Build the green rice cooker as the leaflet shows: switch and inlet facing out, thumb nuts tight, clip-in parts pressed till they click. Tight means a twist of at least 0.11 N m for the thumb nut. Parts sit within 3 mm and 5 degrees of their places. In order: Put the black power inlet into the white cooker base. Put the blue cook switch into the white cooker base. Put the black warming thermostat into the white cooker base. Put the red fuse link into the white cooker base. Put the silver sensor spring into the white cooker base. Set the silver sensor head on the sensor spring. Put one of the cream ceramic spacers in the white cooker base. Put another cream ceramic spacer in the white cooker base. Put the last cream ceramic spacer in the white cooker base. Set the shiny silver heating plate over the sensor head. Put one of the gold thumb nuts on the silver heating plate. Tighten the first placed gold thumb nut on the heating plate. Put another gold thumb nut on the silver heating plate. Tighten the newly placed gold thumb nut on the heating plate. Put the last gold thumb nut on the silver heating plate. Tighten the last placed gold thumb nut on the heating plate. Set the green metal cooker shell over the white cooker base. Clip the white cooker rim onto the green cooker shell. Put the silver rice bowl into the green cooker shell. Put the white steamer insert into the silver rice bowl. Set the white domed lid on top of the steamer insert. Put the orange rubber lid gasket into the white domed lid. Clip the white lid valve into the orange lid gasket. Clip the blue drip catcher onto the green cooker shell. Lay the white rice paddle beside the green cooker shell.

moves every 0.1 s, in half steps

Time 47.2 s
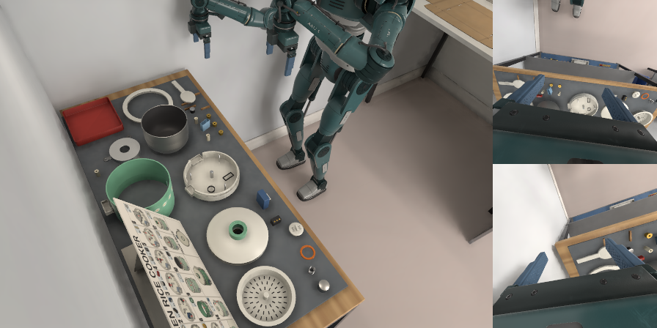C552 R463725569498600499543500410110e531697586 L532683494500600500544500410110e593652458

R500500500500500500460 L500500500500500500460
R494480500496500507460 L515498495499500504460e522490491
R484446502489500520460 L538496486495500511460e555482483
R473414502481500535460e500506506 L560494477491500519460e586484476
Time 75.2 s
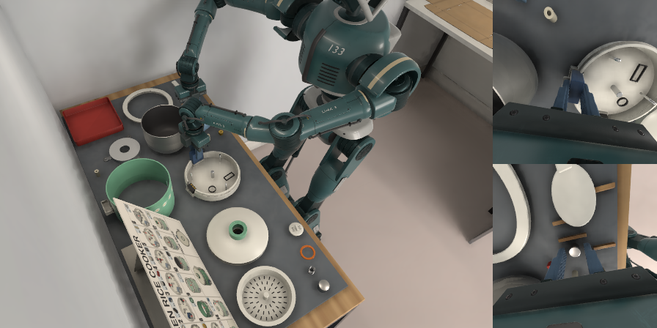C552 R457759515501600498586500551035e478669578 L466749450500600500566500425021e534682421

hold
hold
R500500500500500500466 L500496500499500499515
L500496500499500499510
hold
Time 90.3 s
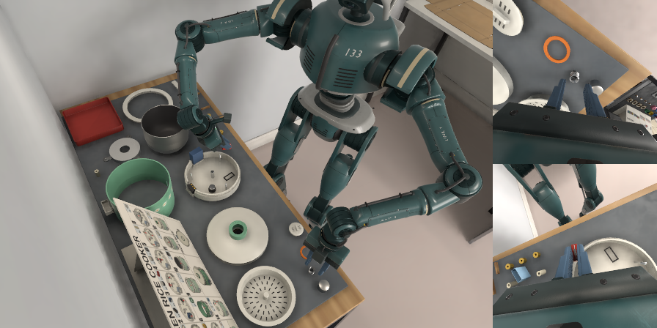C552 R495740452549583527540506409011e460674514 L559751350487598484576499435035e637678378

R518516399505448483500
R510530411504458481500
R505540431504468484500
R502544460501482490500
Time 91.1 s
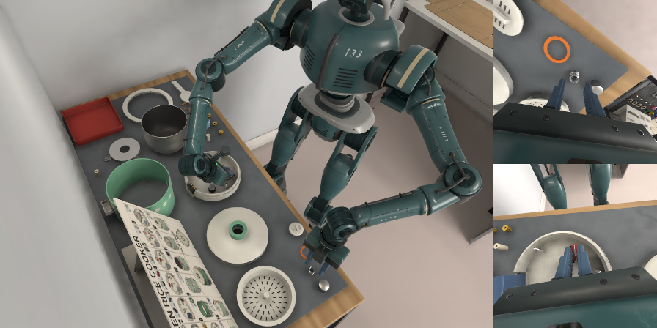C552 R496750434549575544566501425011e479684479 L559751350487598484576499435035e637678378

hold
R500504506
R499506510
hold
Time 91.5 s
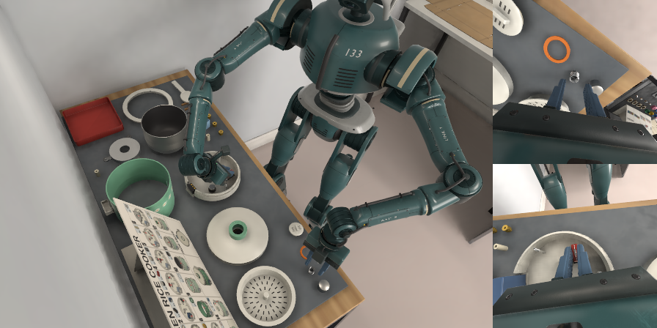C552 R496751435549575544566501425011e478684480 L559751350487598484576499435035e637678378

hold
hold
R501502501489500476500 L499512501
R502504504482498455500 L497522503
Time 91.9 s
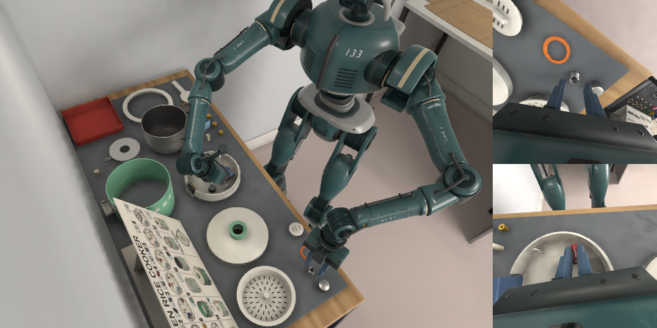C552 R497751435556572541566491425011e478685481 L559753350487598484576500435035e637678378

R499508504485500464500 L497528503
R500510500 L499524501
R499506499501500501500 L501522501
R494504500504500507500e503490491 L500520500499500501500
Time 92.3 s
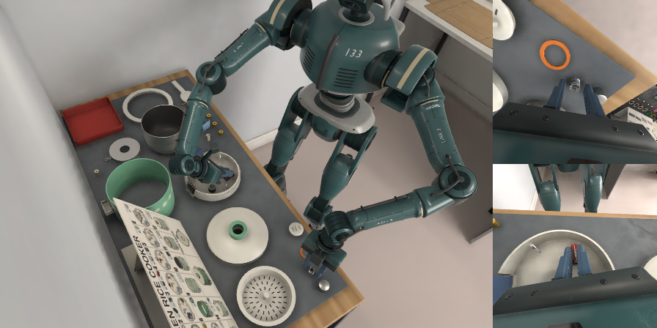C552 R496753435563567538564482426011e479689482 L559758351487598484576500435035e636680378

R494504500506500514500 L500512500
R499504499508500521500
R500504500509500528500 L500500500
R500504500511500527500
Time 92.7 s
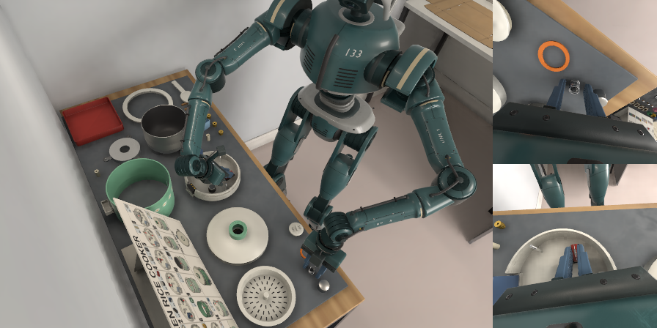C552 R496754435552574542566496425011e479686481 L559759351487598483576499435035e636681378

R500506500506500517500
R500508500
R500510500501500501500
R497512500
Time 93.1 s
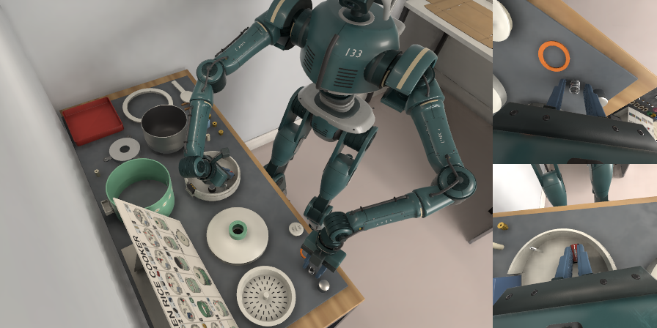C552 R496754435549575544566501425011e479686479 L559758351486598483576499435035e635681378

hold
R499510501
R499504501
R499498501
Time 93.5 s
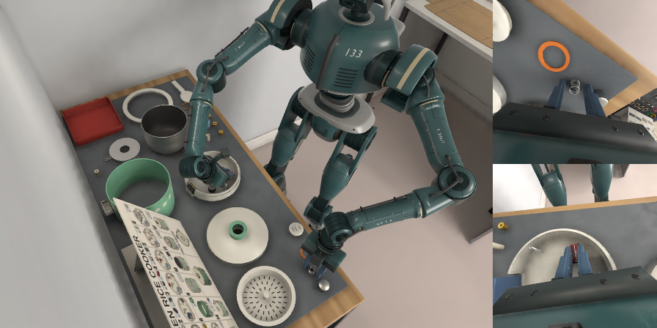C552 R496754435549575544566501425011e480686479 L559759351486598483576499435035e635681378

R499496501
hold
hold
hold
R500498500500500500515 L500500500500500500465
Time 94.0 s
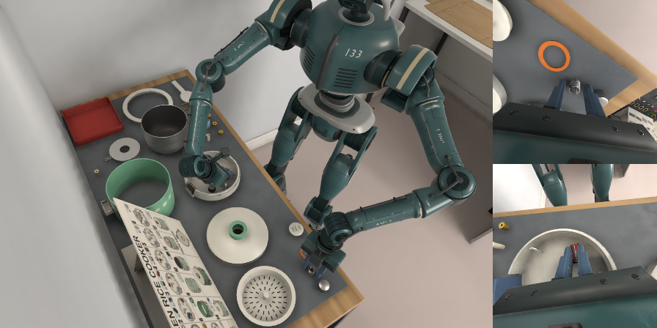C552 R496754435549575544566501425011e479685480 L559759351487598483576499435035e635681378

R500498500500500500510
hold
hold
hold
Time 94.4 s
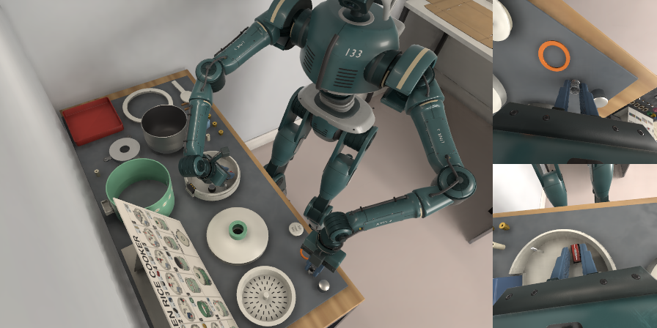C552 R496754435549575544566501425021e479685480 L559759351487598483576499435018e635681378

hold
R500498500 L500498500
R499478501 L500478500
R496458507497500500500 L495458506
R484448529490496505500 L474458525
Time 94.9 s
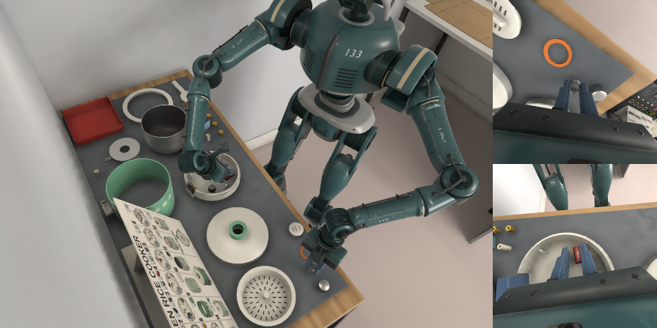C552 R496748436548576543567500425021e476683482 L558753351486598483576500435018e636680378

R471452555483492509500e433450580 L449470551
R456468579476488514500e429452614 L427480575
R447486598472486515500e438464631 L417482586
R441498607469484518500e451470643 L412486591
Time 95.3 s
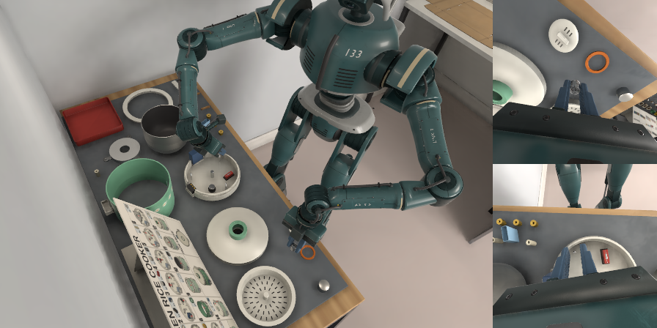C552 R486742454536588532573495432021e463674504 L543749367487598483576499435018e626680377

R440502608471484519500e467470647 L411484592e411508504
R441504609472482521500e484474646 L413486593e407504509
R440502608472482521500 L411484592
R440504608472480521500 L412486591
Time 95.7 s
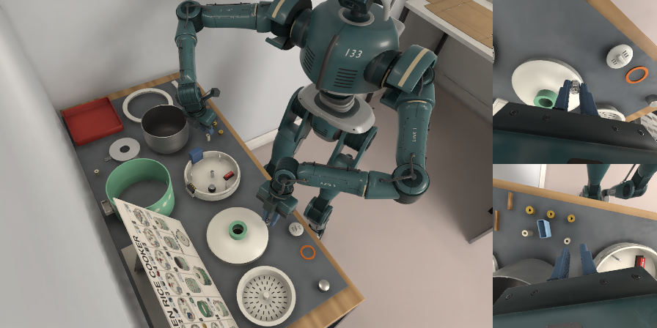C552 R474743476518597516582494443021e459669535 L525746387487598483576499435018e607682379

R441504607474480522500 L410484591
R445510602477482522500 L410482594e397500540
R451518591481486520500 L410482594e397498549
R464534565485490516500 L411484592e400496557
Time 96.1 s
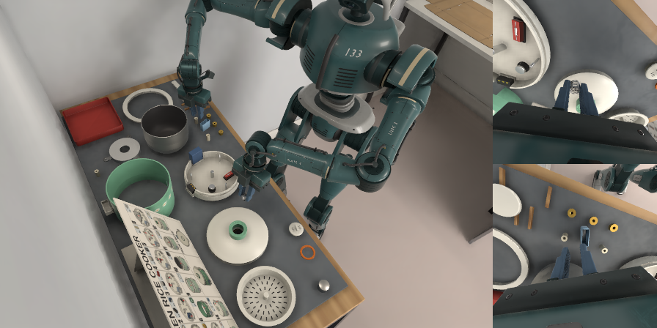C552 R463746496502600501589499454021e468665563 L506742406487598483576499435018e586682388

R479542540490492510500 L408484592e402496567
R491530519 L410488591e408494575
R496512507 L414494589e414496584
L423502579e428498583
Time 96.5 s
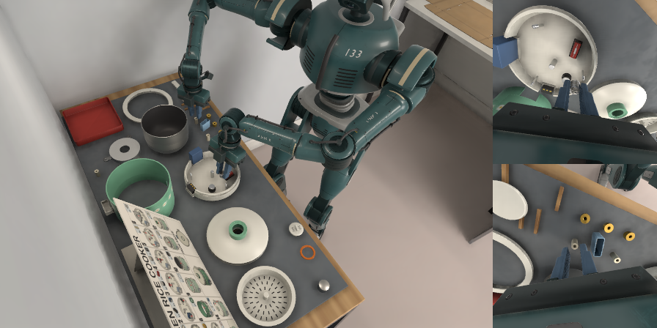C552 R461751500499600498590500457021e471665568 L488740425487598483576499435018e566681404

L437512564501500501500e442500577
L460526540
L481534518
L494526503
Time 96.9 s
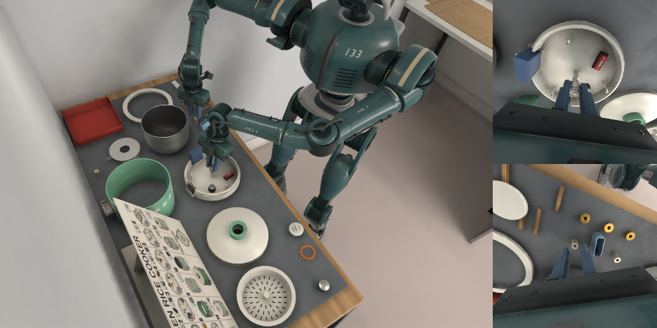C552 R461751500499600498590500457021e471665568 L481745433487598484576500435018e558683416

hold
hold
hold
R500500500500500500507 L500510497
L500518497
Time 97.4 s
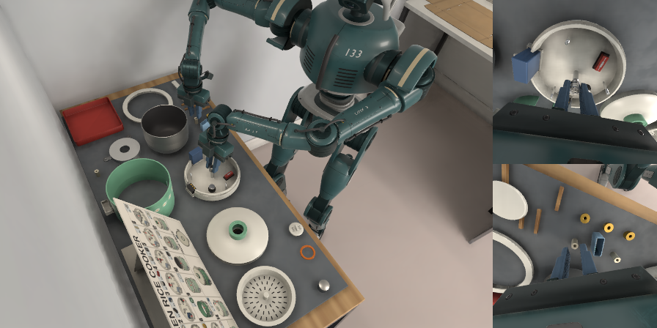C552 R461751500499600498590500457022e471665568 L481746432487598484576500435018e558683416

L500516500
hold
hold
hold
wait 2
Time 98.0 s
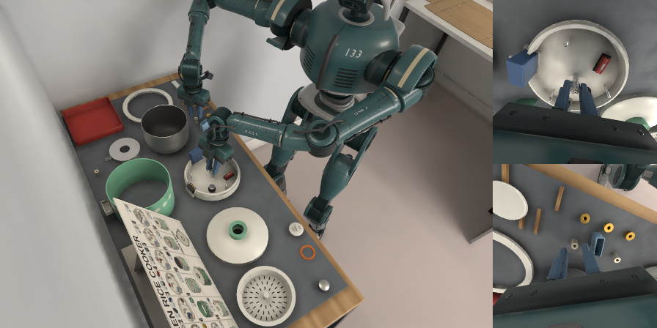C552 R461751500499600498590500457028e471665568 L481749432487598484576500435018e558685417

L499522499
L499540499
L500540497
L500524497
